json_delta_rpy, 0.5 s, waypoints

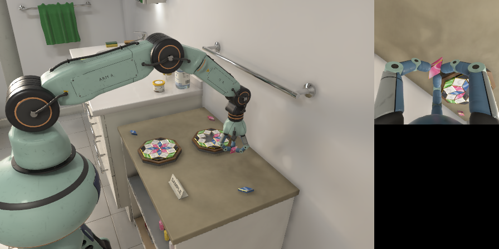R 649 15 51, 1 0 -100, -39 92 -1, 21, tips 0 -21 132, 14 9 132, -14 9 132. Base. Camera 73 -761 732, 37 78 -51, 90 -43 -1

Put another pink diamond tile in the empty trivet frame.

{"arm": {"position": {"x": -33.6, "y": 129.0, "z": -7.6}, "rotation": {"roll": 0.1, "pitch": 0.4, "yaw": -2.8}, "grip": 0.04, "thumb": {"thumb_x": 0.0, "thumb_y": 6.2, "thumb_z": -3.2}, "index": {"index_x": -2.0, "index_y": -7.0, "index_z": -3.0}, "middle": {"middle_x": 2.0, "middle_y": -6.0, "middle_z": -3.0}}}
